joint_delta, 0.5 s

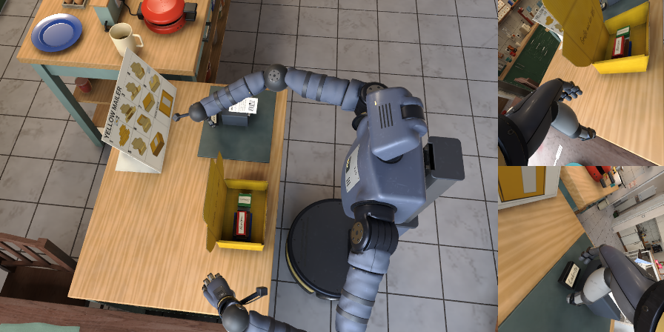R joints 89 17 -121 45 79 -91 103, 650 -315 912, -25 -6 -97, 20 -98 0, 77, tips 15 1 125, 24 93 126, 7 93 125, -10 41 65, -22 39 60. L joints 18 66 -4 101 90 -78 -34, 485 394 1001, 0 0 -100, -67 74 0, 80, tips 15 1 125, 21 -94 125, 4 -94 126, -13 -95 122, -27 -96 107. Torso joints 730. Base. Camera 353 550 2304, 8 -42 -90, -99 -12 -3

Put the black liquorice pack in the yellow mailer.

R464483505454492519494499t500500500i500499500m500500500r500500500l501500499 Lt500500500i500500500m500500500r500500500l500500500 B500500500
